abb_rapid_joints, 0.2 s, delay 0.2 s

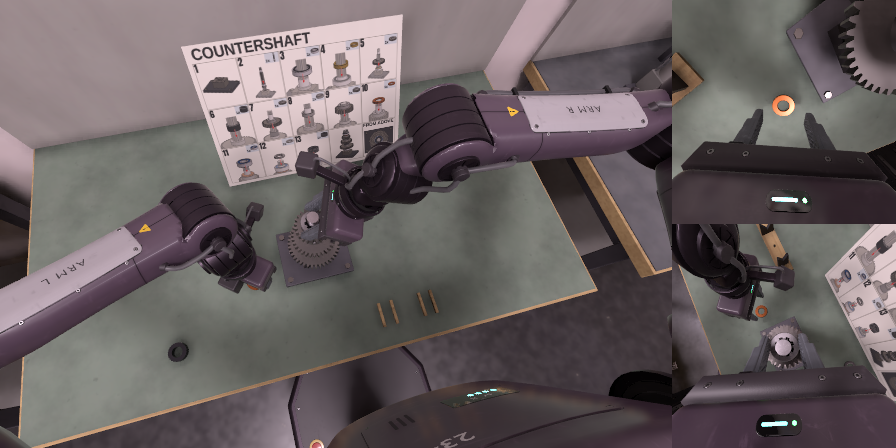R joints 87 29 -86 115 -64 -10 -76, 420 67 1053, 17 47 -86, 94 -35 0, 41. L joints 83 52 -104 115 -73 -12 -66, 389 201 905, 0 -1 -100, -62 -79 0, 59. Torso joints 800. Base. Camera 222 103 1577, 33 -13 -94, -26 -96 5
T_ROB_R: MoveAbsJ [86.5,28.7,-86.3,115.4,-63.8,-10.2,-76.0], vmax, fine, tool0;
T_ROB_R: g_MoveTo 40.9;
T_ROB_L: MoveAbsJ [82.8,51.9,-104.2,115.1,-73.4,-12.3,-66.2], vmax, fine, tool0;
T_ROB_L: g_MoveTo 59.2;
Set_torso [800.5];
Set_base [0.0,0.0,0.0];

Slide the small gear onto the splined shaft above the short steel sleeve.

T_ROB_R: MoveAbsJ [86.1,28.7,-86.6,115.3,-63.4,-10.7,-76.3], vmax, fine, tool0;
T_ROB_R: g_MoveTo 1.5;
T_ROB_L: MoveAbsJ [82.8,51.9,-104.2,115.0,-73.4,-12.3,-66.3], vmax, fine, tool0;
Set_base [0.1,0.0,0.0];
